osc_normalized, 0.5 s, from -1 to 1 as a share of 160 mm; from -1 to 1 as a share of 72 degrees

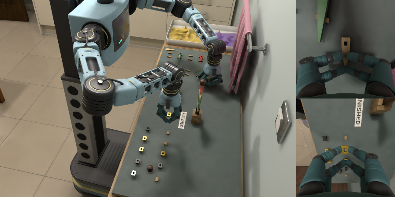R 387 -226 135, 1 -1 -100, 100 5 0, 10, tips 19 -14 131, 19 12 131, -19 6 129, -19 -5 128. L 516 181 23, 0 0 -100, 95 32 0, 5, tips 19 10 108, 19 -11 108, -19 -7 108, -19 6 108. Base. Camera 527 -1064 976, -20 73 -66, 96 27 2

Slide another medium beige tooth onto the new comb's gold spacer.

[-0.047, 0.454, 0.384, 0.000, 0.000, 0.000, 1.00, 0.000, 0.000, 0.000, 0.000, 0.000, 0.000, 0.000, 0.000, 0.000, 0.000, 0.000, 0.000, 0.000, 0.002, -0.001, 0.000, 0.000, 0.000, 0.97, 0.000, 0.000, 0.000, 0.000, 0.000, 0.000, 0.000, 0.000, 0.000, 0.000, -0.001, -0.008, 0.000, 0.000, 0.000]
